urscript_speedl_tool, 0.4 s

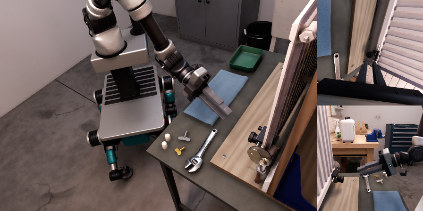R 120 601 504, 59 40 -70, 38 -91 -19, 19. Camera 1483, -13 71 69, 98 18 0

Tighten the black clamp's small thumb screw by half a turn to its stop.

speedl(in_tool([0.055, -0.003, 0.095, -0.67, 0.24, 0.13]), a=5)
rq_move(218)
